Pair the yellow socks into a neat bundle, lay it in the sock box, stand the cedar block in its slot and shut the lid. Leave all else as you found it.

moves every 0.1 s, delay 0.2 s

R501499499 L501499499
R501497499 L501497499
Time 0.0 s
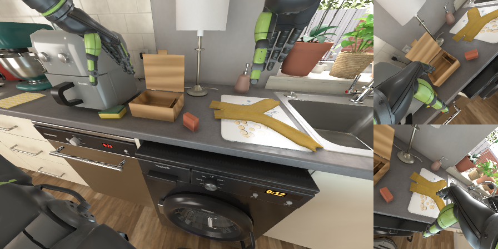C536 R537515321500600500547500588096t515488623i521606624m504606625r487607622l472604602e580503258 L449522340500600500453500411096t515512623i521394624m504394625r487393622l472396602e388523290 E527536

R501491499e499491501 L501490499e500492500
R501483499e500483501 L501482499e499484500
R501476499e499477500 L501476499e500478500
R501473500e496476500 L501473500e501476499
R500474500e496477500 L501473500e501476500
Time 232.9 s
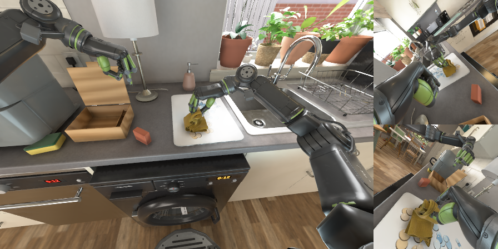C542 R507575351461592497408461493004t515533625i522552626m509552627r487548622l473549609e594566305 L451542351526596503404526490000t521456580i517452625m506456574r490460566l478461560e393529284 E494542

R505502500500500505500
R510505500499500510500
R512507501499500512500
R511508501499500512500
R508509500499500511500
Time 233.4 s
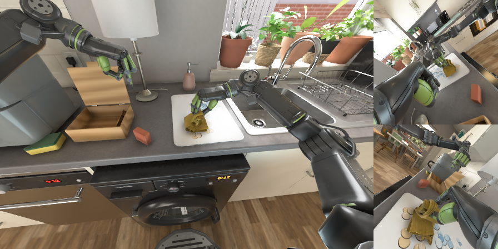C542 R510576351453588497412452494004t515533625i522552626m509552627r487548622l473549609e596569303 L451542351526596503404526490000t521456580i517452625m506456574r490460566l478461560e393529284 E494542

R506509500499500511500
R506509499499500510500
R506509499499500510500
R504505499
R501501499500500502500e501500499
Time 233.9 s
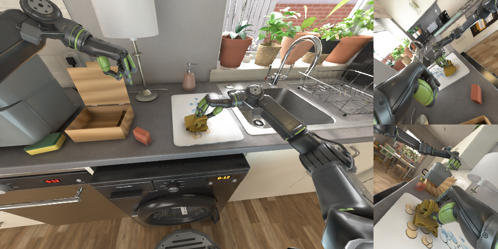C542 R513581352436577495424436495003t515533625i522552626m509552627r487548622l473549609e599579297 L451542351526596503404526490000t521456580i517452625m506456574r490460566l478461560e393529284 E494542

hold
hold
hold
R501498499t504535484
R502497499t503529488i497484493m496490494r500501500l499502500
R502496499t501508497i499502499m496504498r500509500l498514501
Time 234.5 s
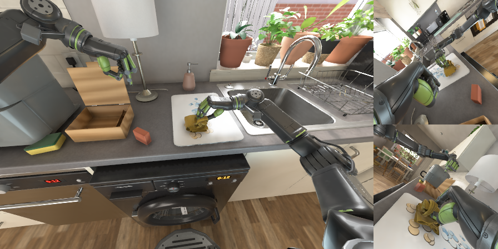C542 R514582352433574495426433495003t515533625i522552626m509552627r487548622l473549609e599581296 L451542351526597503404526490000t521456580i517452625m506456574r490460566l478461560e393529284 E494542

R502497499t500493499i500515499m496516498r499518500l499520501
R501497500t501489500i501516499m498515499r500515500l500515500
R501497500t501497500i500505499m499505499r500505499l502502499
R504497499t500494500i500507500m500506500r501508499l501506499
R508497499t500496500i500504500
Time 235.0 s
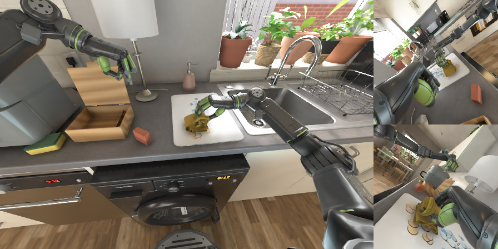C542 R515581352433574495426433495025t515527624i521567625m504567626r487565622l471567610e600580296 L451542351526597503404526490000t521456580i517452625m506456574r490460566l478461560e393529284 E494542

R510497499i500504500m500504500r500506500
R509497499
R509497500
R508497500
R505498499
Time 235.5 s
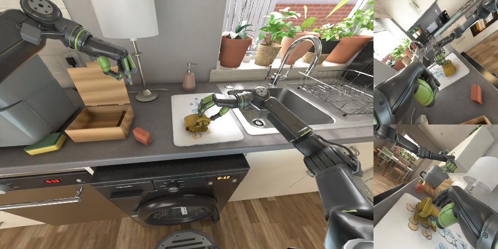C542 R519580352433574495426433495033t515523624i521571625m504570625r487571621l472573609e601580295 L451542351526597503404526490000t521456580i517452625m506456574r490460566l478461560e393529284 E494542

hold
hold
hold
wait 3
R508496499
R516494499500499499500
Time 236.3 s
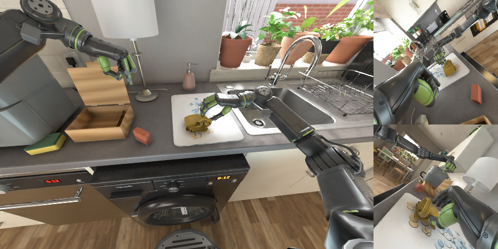C542 R521579352433574495426433495033t515523624i521571625m504570625r487571621l472573609e602579295 L451542351526597503404526490000t521456580i517452625m506456574r490460566l478461560e393529284 E494542

R520493499
R519492499500500499500t500494500i500506500m500506500r500506500l500506500
R520487496500503497500t500491500i500509500m500509500r500509500l500509500
R521481493500505494500m500508500e517483490
R522478491500506492500l500504500e519479488
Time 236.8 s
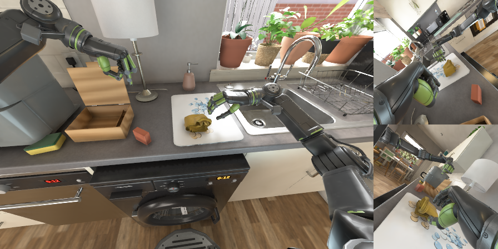C542 R529576352434575495425434495039t515520624i521574625m504574625r487575621l472577609e604577293 L451542351526597503404526490000t521456580i517452625m506456574r490460566l478461560e393529284 E494542

R522477490500506491500
R522477490500506491500
R522476491500506492500
R522477492500507492500
R520480492500506493500
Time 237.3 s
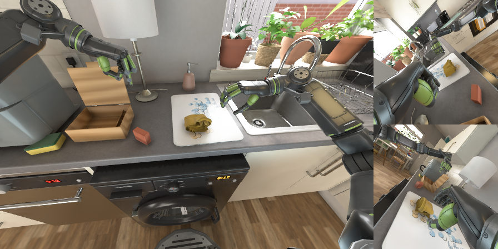C542 R542565348446584502416446504051t515514624i521580625m504580625r487580621l472583609e613568287 L451542351526596503404526490000t521456580i517452625m506456574r490460566l478461560e393529284 E494542

R512488494500503495500
R504495497500501498500
hold
hold
hold
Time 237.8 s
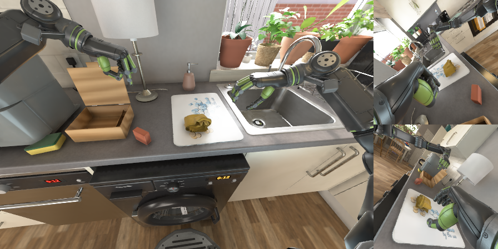C542 R549559346454589505412454510051t515514624i521580625m504580625r487580621l472583609e617562283 L451542351526597503404526490000t521456580i517452625m506456574r490460566l478461560e393529285 E494542

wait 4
Lt500500502i500497501m500500501
Lt499501516i499483504m499499512r500501505l500501501
R499498498 Lt497517537i500463504m498489532r499498526l500503514
Lt495545540i502454500m498461546r497471550l498490538
R499499499 Lt495551524i504467497m499442535r496443547l494457545
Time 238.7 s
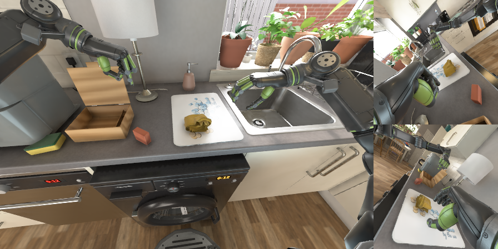C542 R549559346454588505412453510051t515514624i521580625m504580625r487580621l472583609e617562283 L451542351526597503404526490000t521455586i517446626m506457578r491461567l478461560e393529284 E494542

R499499499 Lt497537505i504478495m500451515r498445525l494436525
Lt499517497m500478501r500464504l497453505
Lm500492499r501483498l499475493
Ll500491495
L504501499499497501500t500486501i500515501m500511500r500510499l500509504
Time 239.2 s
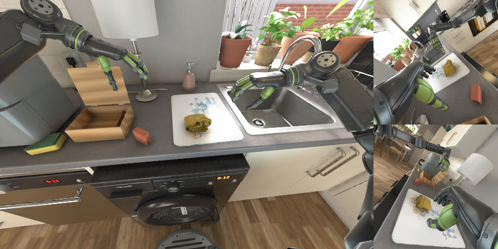C542 R549559346454588505412453510051t515514624i521580625m504580625r487580621l472583609e617562283 L451542351526597503404526490096t515510624i521395624m504397625r487402623l472404607e393529284 E494542

L514504501498491503500t500483501i500517501r500512500l500510505
L523507503498487504500t500485501i500514501m500512500r500512500l500511504
L526509504498485505500t500494500i500506500m500512500r500511500
L526509504498484505500t500495500i500506500m500505500r500505500l500503500
L526508504499484504500t500496500i500504500m500505500r500505500e507486499
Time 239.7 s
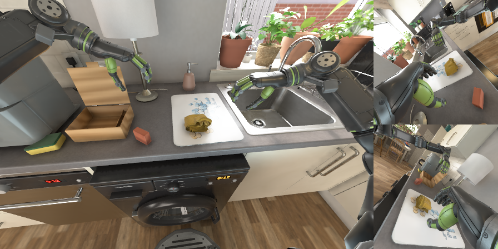C542 R549559346454589505412453510051t515514624i521580625m504580625r487580621l472583609e617562283 L457544352522597503405522478072t515496624i521411625m504407625r488407622l472410609e393527284 E494542

L526509503499485504500t500494500m500501500
L526508503498485504500t500499500m500502500l499496498
L526508503498485504500l499497499
L526508504498485504500m500501500l499496499
L526509504498484505500e524480504
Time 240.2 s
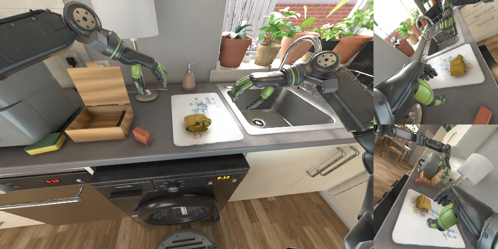C542 R549559346454589505412453510051t515514624i521580625m504580625r487580621l472583609e617562283 L471549354512599504414512451058t515489624i521416625m504415625r488415622l473417611e398521285 E494542

L525509504498484505500e528478504
L523509504498484504500t500497500i500501500r500502500l500501499e528481504
L520510503497484503500t500491500i500504500m500502500l500501499e528485504
L518510502496484502500t500497500i500501500m500501500r500502500l500500499
L517510501495484502500t500491499i500505499m500504499l499498498
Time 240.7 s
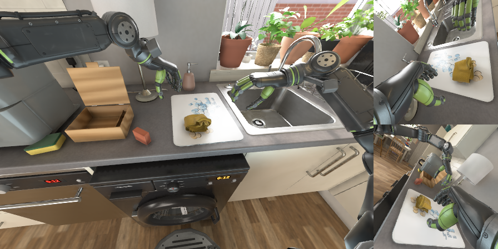C542 R549559346454588505412453510051t515514624i521580625m504580625r487580621l472583609e617562283 L484555357502600502431503428059t515490624i521417625m504416625r488416622l473416611e411511287 E494542

L516510500495483502500t500503500i501500500m500502500l499497498
L516510500495483502500i500499500l499497498
L517510501495484502500l499498499
L517510501495484502500
L517511501495483502500e530505509
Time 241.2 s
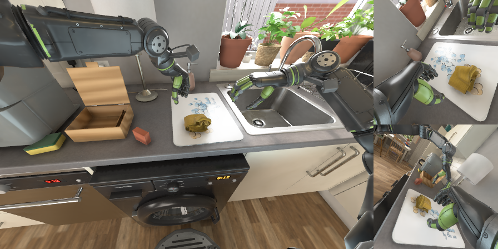C542 R549559346454589505412453510051t515514624i521580625m504580625r487580621l472583609e617562283 L494561358499600492457493410051t515486624i521419625m504419625r488418622l473416609e426505289 E494542

L517511501496483502500
L517511502496484502500
L517511503495484502500e532514510
L514511502495486502500e525518510
L507513500497491501500e512518510
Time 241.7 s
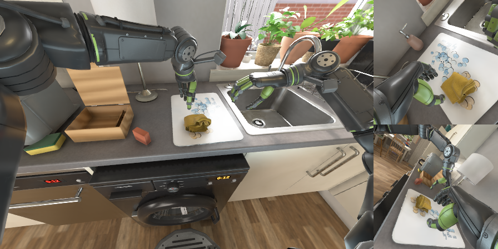C542 R548559346454589505412453510051t515514624i521580625m504580625r487580621l472583609e617562283 L503567359499598483487483402054t515487624i521419625m504419625r488418622l472416609e442507292 E494542

L501513500498494500500e503516509
L499513500498495499500e501516509
L500510499498497500500e502514507
hold
L500500499
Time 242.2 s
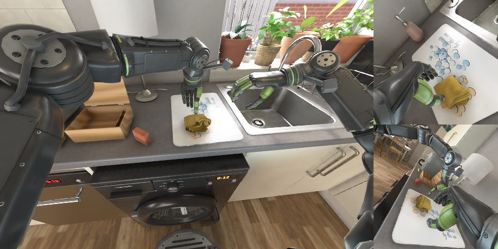C542 R548559346454589505412453510051t515514624i521580625m504580625r487580621l472583609e617562283 L508574360501597476504476403054t515487624i521419625m504419625r488418622l472416609e448516297 E494542

hold
hold
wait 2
L498499499
hold
L498498498
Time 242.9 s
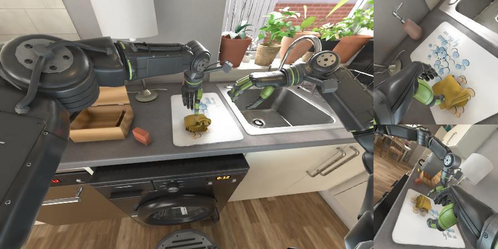C542 R548559346454588505412453510051t515514624i521580625m504580625r487580621l472583609e617562283 L508576359501597475505475403054t515487624i521419625m504419625r488418622l472416609e448517298 E494542

hold
hold
L502512497501499500500e498511505
L504524496e496521510
L502524496e496520509
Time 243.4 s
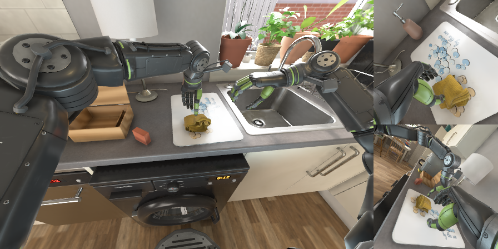C542 R548559346454588505412453510051t515514624i521580625m504580625r487580621l472583609e617562283 L508576359501597475505475403054t515487624i521419625m504419625r488418622l472416609e448517298 E494542

L500515498500500499500e497513505
L499511498e498511504
L499510498t500495500i500505500m500505500r500505500l500506500e499511504
L500507495e498509503
L501502491t500489500i500510500m500510500r500510500l501510500e497505502
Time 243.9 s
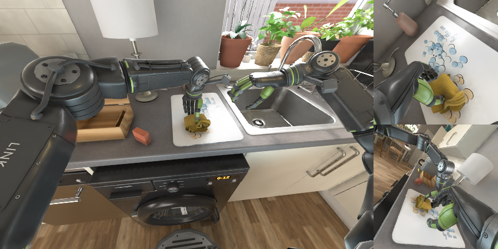C542 R548559346454588505412453510051t515514624i521580625m504580625r487580621l472583609e617562283 L509586358502597476506476403054t515487624i521419625m504419625r488418622l472416609e445525302 E494542

L500501490t500489500i500512500m500512500r500512500l501512500e496504502
L500501490t500496500i500505500m500505500r500505500l500505500e495504501
L499501490t500497500i500505500m500505500r500505500l500505500e495504501
L499500491t500497500i500505500m500505500r500505500l500505500e498505502
L499499494t500496500e498506502
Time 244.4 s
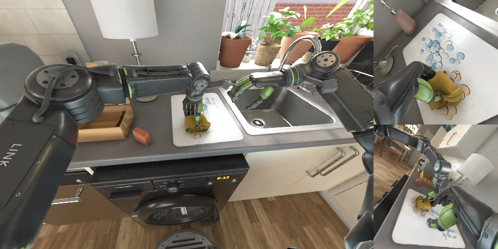C542 R548559346454588505412453510051t515514624i521580625m504580625r487580621l472583609e617562283 L509588355502597476506476403030t515476624i521431625m504432625r488431622l473430609e443528303 E494542

Lt500495500i500506500m500506500r500506500l500505500e500506502
L499499498t500495500i500506500m500506500r500506500l500505500
L499499498t500494500i500506500m500506500r500506500l500505500
Lt500493499i500507499m500507499r500506500l500505500
Lt500497499i500508499m500507499r500506499l500505500
